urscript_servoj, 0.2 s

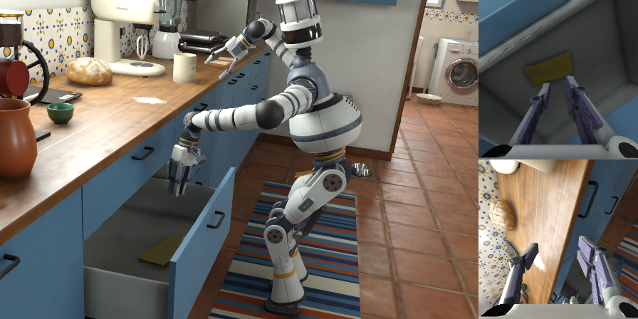R joints 149 29 94 120 -93 -83 -10, 415 -26 1021, 65 18 -74, -72 -19 -67, 70. L joints 117 82 68 103 -108 -72 -4, 387 483 698, 12 21 -97, 49 84 24, 26. Torso joints 378. Camera -55 1882 1363, 16 -92 -35, -97 -20 9
servoj([2.5961, 0.5003, 1.6334, 2.0974, -1.6274, -1.4503, -0.1707]) # right
rq_move(106) # right
servoj([2.0394, 1.4265, 1.1954, 1.8038, -1.8826, -1.2579, -0.0660]) # left
rq_move(199) # left
set_torso([0.378])

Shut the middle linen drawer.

servoj([2.5968, 0.5004, 1.6335, 2.0984, -1.6278, -1.4507, -0.1695]) # right
servoj([2.0973, 1.5161, 1.2228, 1.8936, -1.8279, -1.3269, -0.2397]) # left
